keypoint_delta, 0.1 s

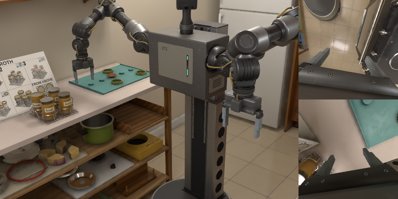R -398 692 1945, 0 100 0, 84 0 55, 87. L 287 573 1069, 0 100 0, 70 0 -71, 110. Base. Camera 801, -1 39 92, 100 4 0

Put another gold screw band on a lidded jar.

R520506522518500479482500522 L500500500 B500500500
